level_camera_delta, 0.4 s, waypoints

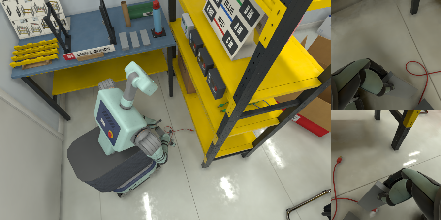R -16 1647 621, -11 84 52, 67 45 -58, 9, tips 13 28 104, 18 49 105, 3 50 105. L -147 1649 757, 47 86 -21, 54 -47 -70, 9, tips 12 -28 104, 17 -49 105, 4 -49 105. Base. Camera 1829, -4 86 50, 100 5 0

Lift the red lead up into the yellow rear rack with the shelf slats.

R500500500500500500491t502519492i499489496m500495498 L500500500500500500491t502481493i499511495m500507497 B517442550
